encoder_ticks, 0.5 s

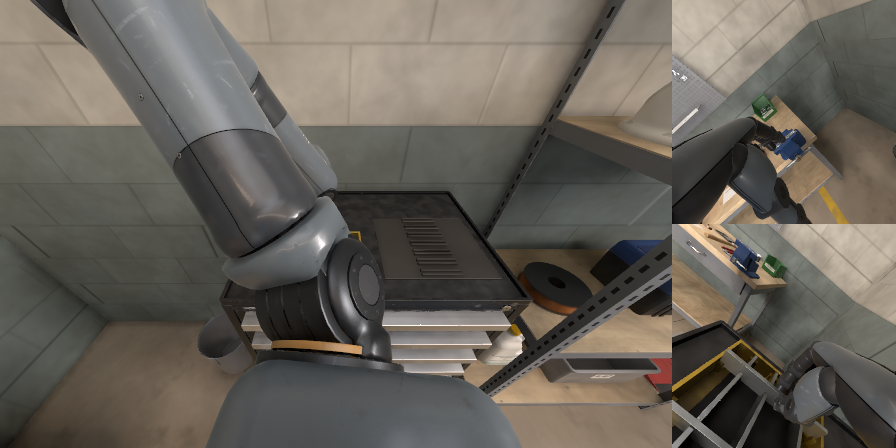R joints 143 45 112 138 86 73 25, 270 -508 44, 10 2 -100, 98 16 10, 0, tips 17 39 123, 24 54 125, 6 53 124, -14 43 57. L joints 114 44 -57 81 -99 103 -119, 498 -42 337, 0 0 -100, -100 0 0, 96, tips 17 13 122, 29 -106 123, 6 -107 125, -18 -107 121. Torso joints 635. Head -85 39. Camera 58 -86 437, 7 -77 -63, -100 -9 0
3677,2560,3323,3619,3023,2873,2330,0,17,39,123,24,54,125,6,53,124,-14,43,57,3344,2548,1399,2973,927,3220,688,96,17,13,122,29,-106,123,6,-107,125,-18,-107,121,635,1082,2491

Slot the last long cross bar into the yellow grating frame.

3673,2566,3332,3620,3029,2864,2322,1,22,73,105,22,35,116,6,37,115,-13,43,57,3343,2550,1400,2974,927,3220,689,96,17,13,122,29,-106,123,6,-107,125,-18,-107,121,635,1083,2491
